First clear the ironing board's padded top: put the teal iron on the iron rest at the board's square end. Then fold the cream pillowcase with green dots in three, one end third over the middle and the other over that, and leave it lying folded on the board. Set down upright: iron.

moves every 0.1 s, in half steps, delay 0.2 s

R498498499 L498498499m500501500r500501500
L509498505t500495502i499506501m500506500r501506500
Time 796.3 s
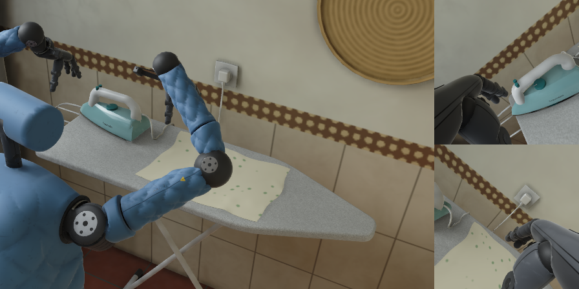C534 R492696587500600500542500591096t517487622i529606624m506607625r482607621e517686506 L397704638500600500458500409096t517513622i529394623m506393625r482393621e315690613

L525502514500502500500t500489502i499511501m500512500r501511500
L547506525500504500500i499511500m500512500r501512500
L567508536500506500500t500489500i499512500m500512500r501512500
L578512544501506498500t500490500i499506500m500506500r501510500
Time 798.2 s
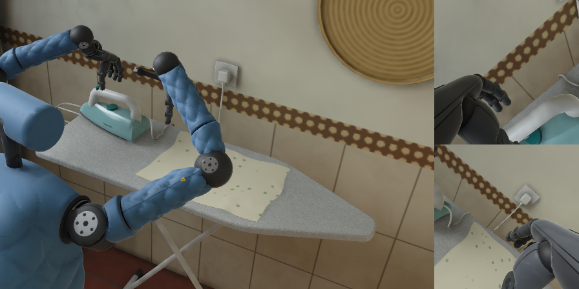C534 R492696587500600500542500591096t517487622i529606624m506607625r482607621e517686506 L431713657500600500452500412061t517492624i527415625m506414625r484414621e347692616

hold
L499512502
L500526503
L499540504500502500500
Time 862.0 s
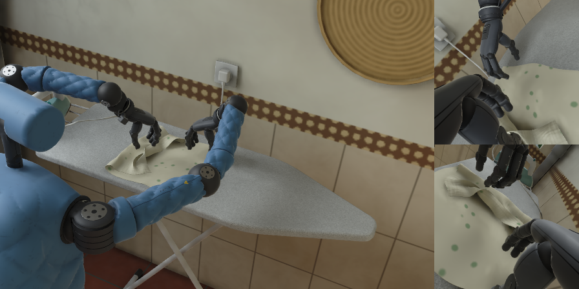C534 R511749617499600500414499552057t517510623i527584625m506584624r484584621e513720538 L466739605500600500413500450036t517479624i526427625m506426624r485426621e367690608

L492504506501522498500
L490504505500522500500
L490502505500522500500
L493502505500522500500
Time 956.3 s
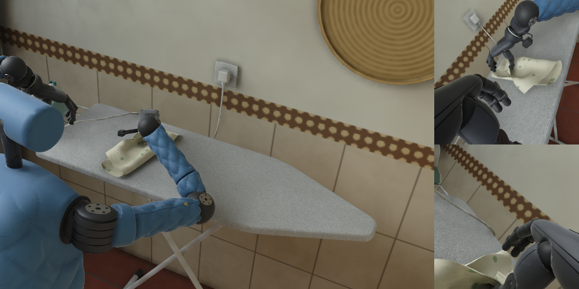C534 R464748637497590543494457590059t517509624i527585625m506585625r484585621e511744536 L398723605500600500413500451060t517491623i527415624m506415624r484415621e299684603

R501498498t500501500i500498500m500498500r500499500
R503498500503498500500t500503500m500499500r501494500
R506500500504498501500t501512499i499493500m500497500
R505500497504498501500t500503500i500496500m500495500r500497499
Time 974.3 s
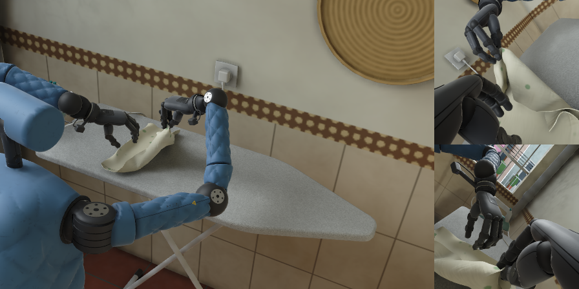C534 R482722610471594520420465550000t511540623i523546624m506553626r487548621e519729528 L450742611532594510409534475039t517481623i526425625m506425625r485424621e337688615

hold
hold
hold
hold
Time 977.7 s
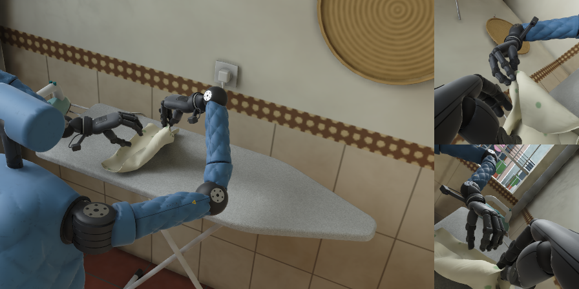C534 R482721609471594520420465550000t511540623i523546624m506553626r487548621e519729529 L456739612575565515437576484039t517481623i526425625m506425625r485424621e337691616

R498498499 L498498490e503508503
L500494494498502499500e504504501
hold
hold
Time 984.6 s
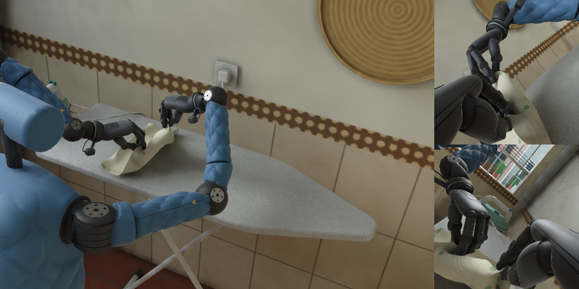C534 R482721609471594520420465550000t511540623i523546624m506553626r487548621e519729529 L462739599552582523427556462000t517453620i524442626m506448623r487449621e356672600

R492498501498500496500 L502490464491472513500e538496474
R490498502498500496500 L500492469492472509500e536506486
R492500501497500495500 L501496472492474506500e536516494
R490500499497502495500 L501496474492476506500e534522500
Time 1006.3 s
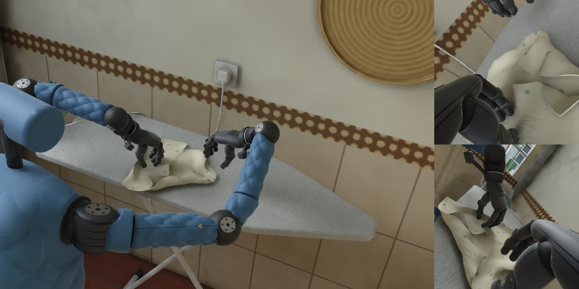C534 R523734584480597516425474562043t517517624i526576625m506577625r485576621e527731504 L470754600497600507414501450020t517471623i525435625m506434624r486434621e375701608

R451480487490520484500t500498500i500501500m500501500r500502500
R445484487492520482500t500494500i501506500m500506500r499506500
R448488487493518484500 Li500497501
R465492491495510490500 L496506499t500500501
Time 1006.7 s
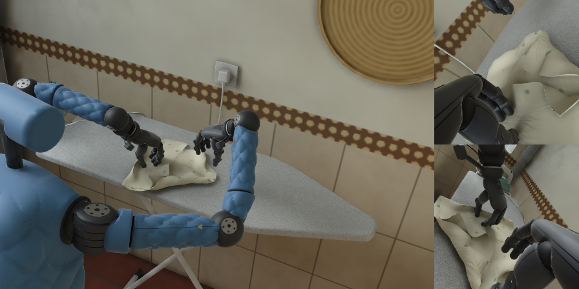C534 R515730582495599510433489574051t517513624i527580625m506581625r484581621e528728499 L470754600497600507414501450021t517472623i525435624m506434624r486434621e375701608

hold
hold
R497498500
hold
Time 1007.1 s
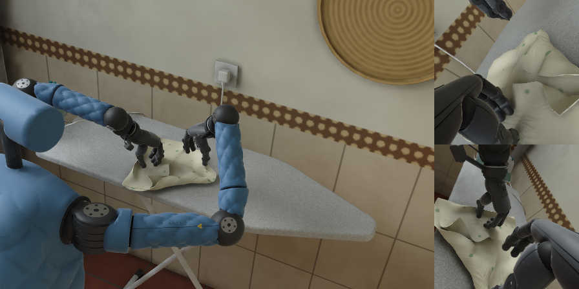C534 R509729580504600507440497580060t517509624i527585625m506585625r484585621e528726498 L470754600497600507414501450021t517472624i525435624m506434624r486434621e375701608

Lt499501500i500497502
R491498495498498499500t500497500i500503500m500503500r500503500 L496494502502502501500
R478498486494492495500 L496476505502508501500
R466496481491490492500 L497464510502512501500
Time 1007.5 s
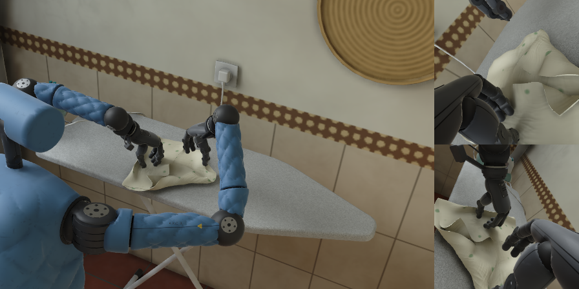C534 R508729580503600506439497579060t517508624i527585625m506585625r484585621e528726498 L470754600496600507414501450021t517472624i525435625m506434624r486434621e375701608

R460496482491488492500 L497464513500514500500i500501499
R462498483492488493500 L499476520500518500500t501500500i500502499
R461498487492490493500 L502490528500524500500i500502499
R459500489492490493500 L504498538502530501500
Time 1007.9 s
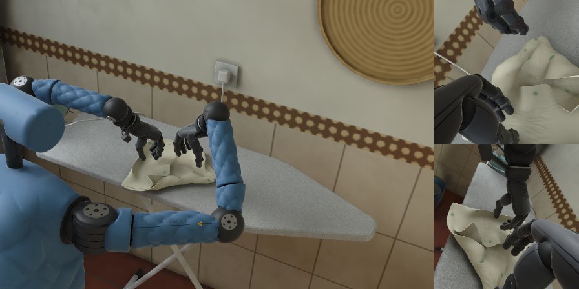C534 R502729576508600501433505574065t516506624i527588625m506588625r484588621e528725500 L470748603496600508409500458022t516472624i525433625m506434624r486434621e373700609

R458500490492490493500 L505500552503534500500
R458502493492492493500 L509500558503536500500e502530507
R457504498495492493500 L510500559503536500500
R456508499495492493500 L511500552501530498500
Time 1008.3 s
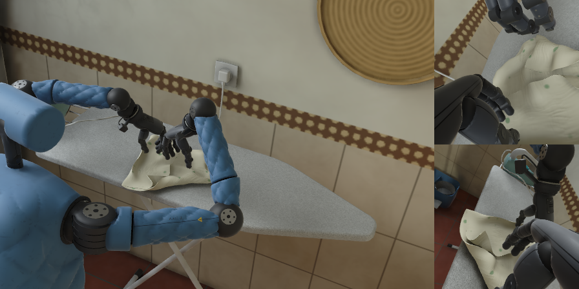C534 R494730574513599496428512569065t516506624i527588625m506588625r484588621e528724504 L472748612498599510402500480022t517472624i525434625m506434624r486434621e371704612

R453514499494492495500 L507504541500522500500
R449518501494492495500 L504506530502514501500
R446520504495494496500 L503510518
R447522507495494496500 L502516510
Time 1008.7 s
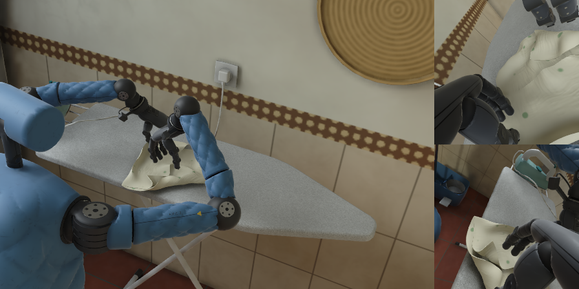C534 R485733574518598493425519564065t516506624i527588625m506588625r484588621e526724510 L475749623499599510400499500022t517472624i525434625m506434624r486434621e374710611

R447526510495494496500e487504536 L500522506
R457520508497496497500e491500526 L500520503
R477508502498498499500e495502515 L497508500
hold
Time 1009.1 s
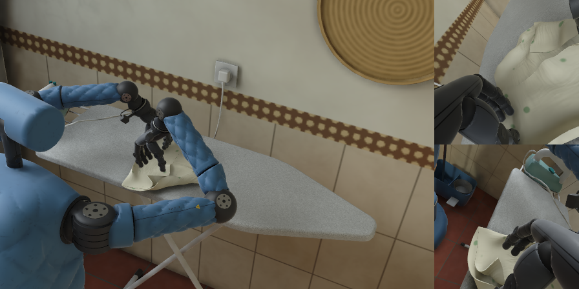C534 R474738576522597490423523559066t516506624i527588625m506588625r484588621e524725517 L476753626499599511400499502022t517472624i525434625m506434624r486434621e376713611

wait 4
L497500497
hold
hold
L496502499
hold
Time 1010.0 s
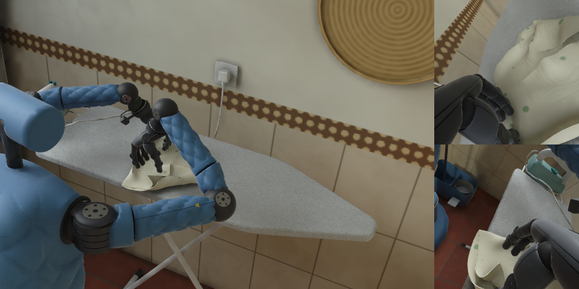C534 R472739576522597490423524559066t516506624i527588625m506588625r484588621e524725519 L476754626500599511400500501022t517472624i525435625m506434624r486434621e376714611

L496504499
R497498500
hold
L496506499
hold
hold
Li500499500
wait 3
R496512499498500493500t500494500i501506500m500506500r499506500
R496528499493500486500
R496532499492500485500
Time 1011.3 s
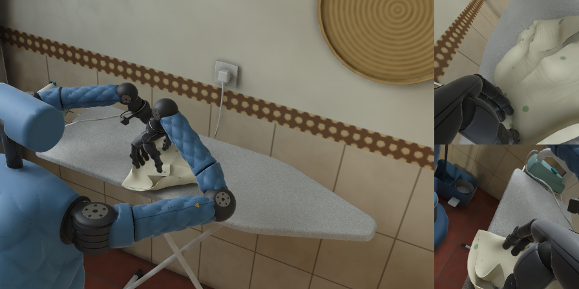C534 R472739576522597490423524559066t516506624i527588625m506588625r484588621e523725519 L476754626500599511400500501021t517472624i525435624m506434624r486434621e376714611

R497526497495500488500
R497520497498498490500
R500514497498498493500
R505508494
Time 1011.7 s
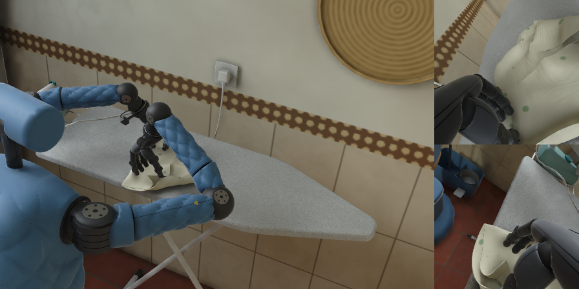C534 R472745576531594485426534558077t516500624i528593625m506594625r483594621e522726522 L476754626500599511400500501022t517472624i525434624m506434624r486434621e376714611

R513504490
R523502486 Li500499501
R530500484
R530498484
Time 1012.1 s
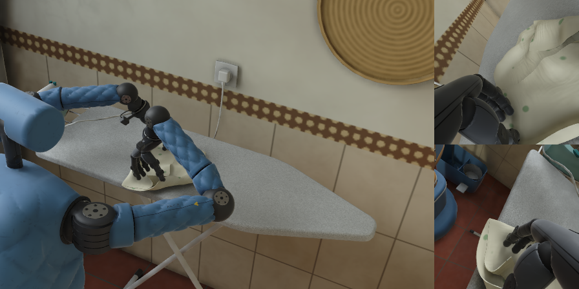C534 R474748575534593485426536557077t516500624i528593625m506594625r483594621e523727520 L476754626500599511400500501022t517472624i525434624m506434624r486434621e376714611

R529496485
R527496484
R528498482
R526494482
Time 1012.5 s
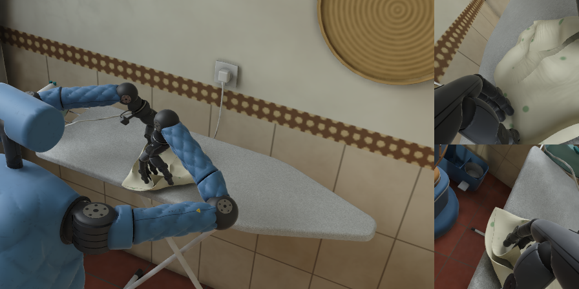C534 R481748572534593485426536557077t516500624i528593625m506594625r483594621e525727513 L476754626500599511400500501021t517472624i525435625m506434624r486434621e376714611

R524490484
R523488483
R521484481
R518480482500504497500
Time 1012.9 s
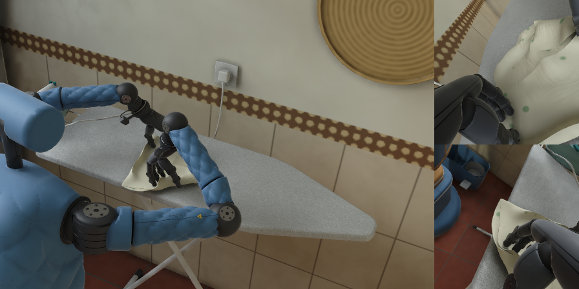C534 R487748568534593485426536557077t516500624i528593625m506594625r483594621e527727507 L476754626500599511400500501021t517472624i525435625m506434624r486434621e376714611

R515476479501506496500
R514478475500508494500
R515482473501510493500
R515488476502508494500
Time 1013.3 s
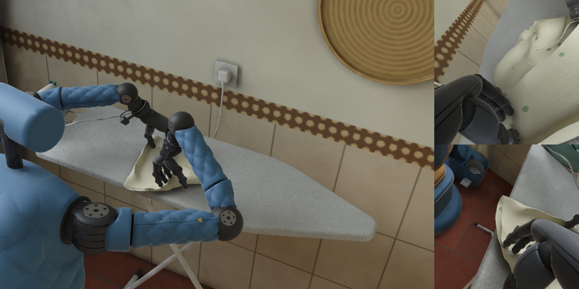C534 R492744564535592484428537559077t516500624i528593625m506594625r483594621e528726502 L476754626500599511400500501021t517472624i525435625m506434624r486434621e376714611

R517494475501508496500
R518500476501506496500
R518502476501506496500 Li500498500
R518504476501506496500
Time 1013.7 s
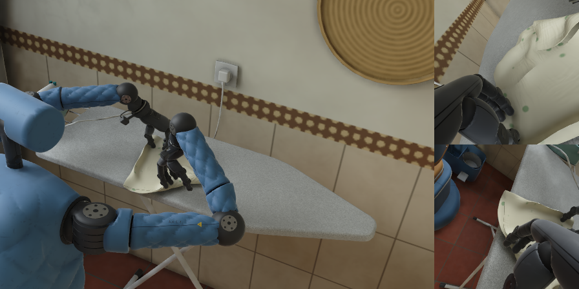C534 R496742558537591483433539563077t516500624i528593625m506594625r483594621e529724496 L476754626500599511400500501021t517472624i525435625m506434624r486434621e376714611

R517504477500504497500
R509502487500502497500
hold
hold
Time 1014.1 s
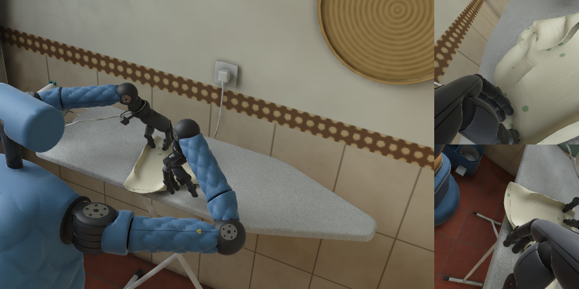C534 R500743553539590482437541566077t516500624i528593625m506594625r483594621e529724488 L476754626500599511400500501022t517472624i525434624m506434624r486434621e376714611

R499470502i500501500r500499500
R497444503t501505500i500498500m500499499e499480528 Li500499501
R495440506t500501500i500499500m500499500e498474533
R496450507t500507501i500496501m500498500e498478530
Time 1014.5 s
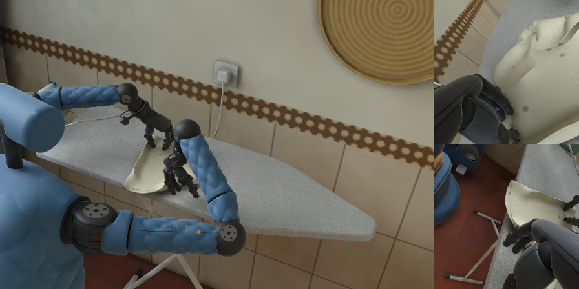C534 R501741553540590482438541567078t516500624i528594625m506594625r483594621e529724489 L476754626500599511400500501022t517472624i525434624m506434624r486434621e376714611

R497464510t500498500i500501500m500501500e498484527
R495476515i500501500m500501500e497484521
R492486519499500502500i500501499e497486521
R488494524500500503500t500499500m500499500r500499500e497492521
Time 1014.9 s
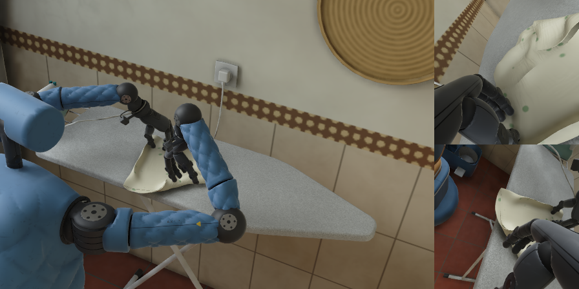C534 R501731554540590482438541567071t517504624i528591625m506592625r483593621e529719495 L476754626500599511400500501021t517472624i525435625m506434624r486434621e376714611

R483500533502498504500t500503500e496498529
R478502541503498505500t500510501i500496501m500496500r500498500
R473506550503498508500t501500500i500498500m500499500r500499500
R470510556504498511500t500506500i500494500m500497500r500498500
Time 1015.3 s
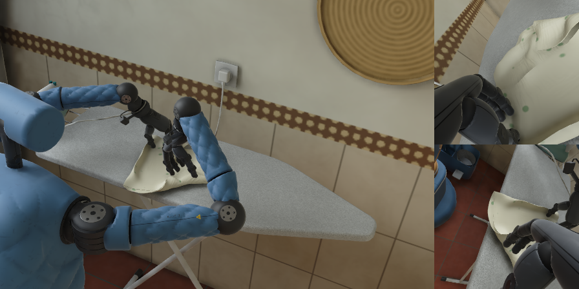C534 R499729560538591482436540566074t517502624i528592625m506593625r483592621e528716499 L476754626500599511400500501021t517472624i525435625m506434624r486434621e376714611

R465516562505496512500t500497499i500500499m500499500 Li500498500
R466520561505496512500t500504500i500498500m500497500 L496504499
R477512539t500496499i500502500m500501500
Rm500501500
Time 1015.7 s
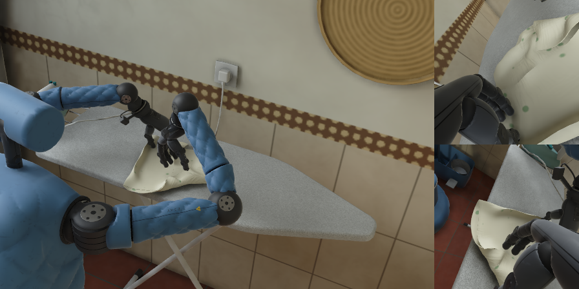C534 R492732573531594485432533566065t517507624i527587625m506590625r484590621e526718509 L476754626500599511400500501021t517472624i525435625m506434624r486434621e376714611

Ri500502500 Li500498501
Rt500499500
R502498501501502498500t500501500i500499500m500499500r500499500
R513500506504512493500i500499500
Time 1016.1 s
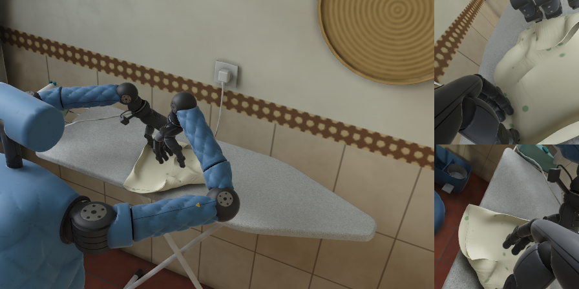C534 R490734578528595487431530566070t517504623i527589625m506590625r484590621e525719513 L476754626500599511400500502022t517472624i525434624m506434624r486434621e376714611

R526502512505524485500
R529506515504528483500
R528508516503526484500 Li500499501
R525510514502522486500
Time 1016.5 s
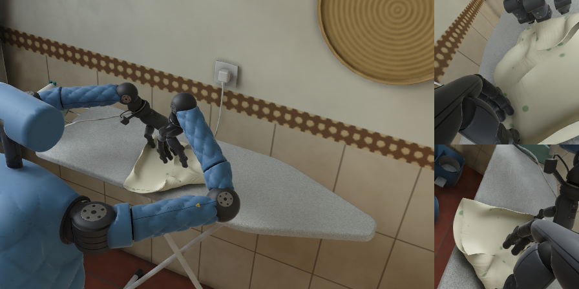C534 R493735579532594486439532572068t517504623i527589625m506589625r484589621e525719512 L476754626500599511400500501022t517472624i525434625m506434624r486434621e376714611

R522512511502520486500
R519514508503518487500 L496506499
R516516509503516490500 Li500498500
R513518506502512491500
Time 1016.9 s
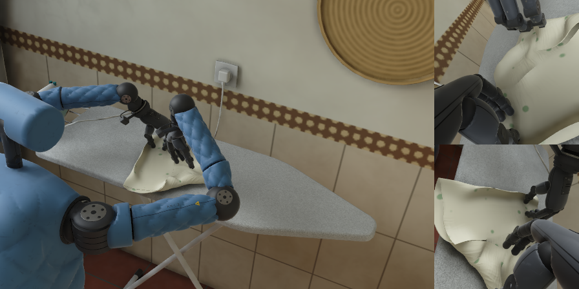C534 R500738582539590481457537582068t517504623i527589625m506589625r484589621e525718513 L476754626500599511400500502021t517472624i525435625m506434624r486434621e376714611

R510518503501508493500
R507518501501506496500e502502494
R504520501500504497500 L496504499
R503524500
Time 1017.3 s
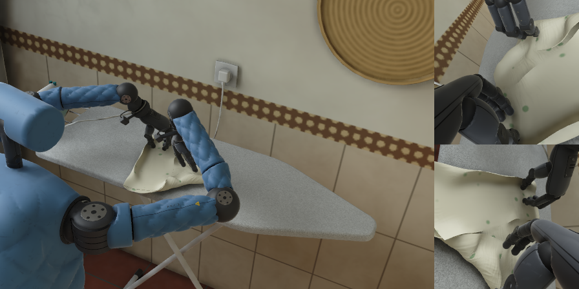C534 R503742584543587478467538587068t517504623i527589625m506589625r484589621e525720513 L476754626500599511400500501022t517472624i525434625m506434624r486434621e376714611

R500526500
R498520499
R497512497
R499504492
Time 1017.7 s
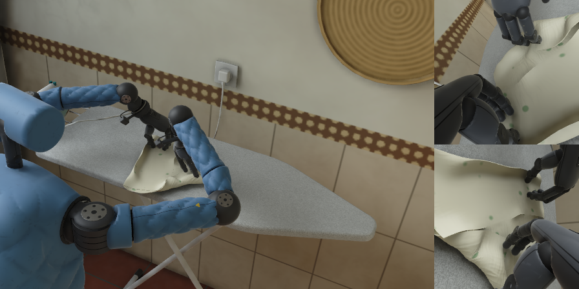C534 R505747584544587477469539587068t517504623i527589625m506589625r484589621e526721511 L476754626500599511400500501022t517472624i525434625m506434624r486434621e376714611

R503500487 Li500499500
R507498477
R509498471 L497506497
R512498465
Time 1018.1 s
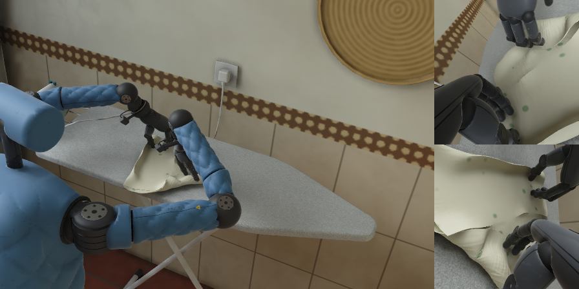C534 R505749582544587477469538587068t517504623i527589625m506589625r484589621e526722509 L475754626500599511400500501022t517472624i525434625m506434624r486434621e376714611

R510498467
R512498468
R510498469
R509498471
